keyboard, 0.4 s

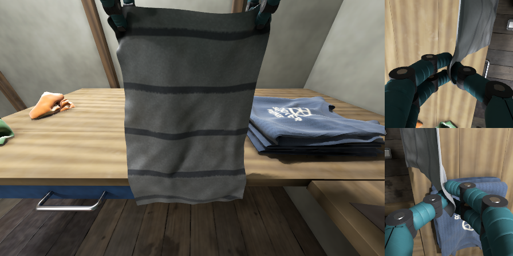R 110 -44 267, -5 98 20, 0 -20 98, 0, tips 0 -5 146, 12 3 148, -12 3 147. L -114 -43 267, 5 98 20, 0 20 -98, 0, tips 0 7 147, 12 -4 148, -12 -3 148. Base. Head 0 32. Camera 1065, 0 53 85, 100 0 0

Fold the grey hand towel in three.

R> f33 w30 i2 L> a1 f32 w31 i1
